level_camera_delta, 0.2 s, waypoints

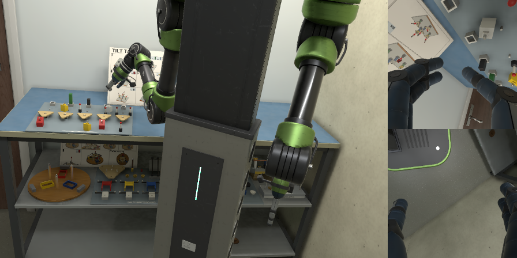R 395 751 1001, 7 98 19, 35 -21 91, 126, tips 0 -75 146, 12 74 147, -12 74 147. L -324 529 1527, -39 75 54, -53 30 -80, 27, tips 0 22 146, 12 -21 146, -12 -21 146. Base. Camera 1509, 5 42 91, 99 -12 0

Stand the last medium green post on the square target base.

R500500500500500500500i500500500m500500500 L456504496480511504499t500500500i500500500m500500499 B500500500
